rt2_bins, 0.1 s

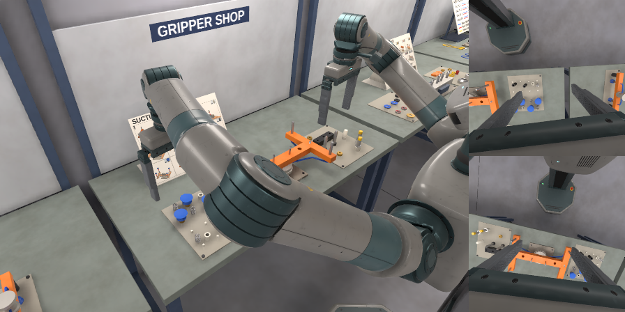R 437 -52 402, 0 -1 -100, 0 100 -1, 128. L 543 480 372, 0 -1 -100, 0 100 -1, 128. Base. Camera 9 783 887, 59 -55 -59, -69 -73 -2

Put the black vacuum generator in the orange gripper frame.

0 128 125 128 129 128 128 0 128 125 129 129 128 128 0 128 127 128
